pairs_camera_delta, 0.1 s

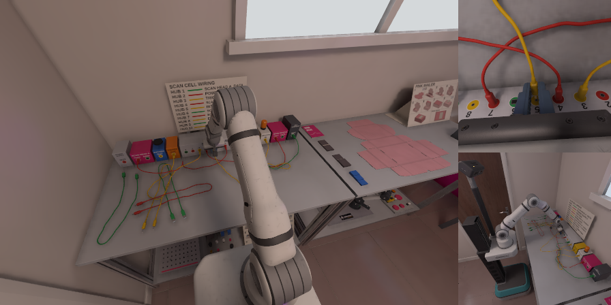R -93 -9 980, -8 43 90, -97 16 -17, 11. Base. Camera 727, 0 -72 -70

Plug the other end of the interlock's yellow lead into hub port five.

position x=-2 y=-6 z=+5 rotation rx=+0.1 ry=+0.0 rz=+0.0 grip=-11
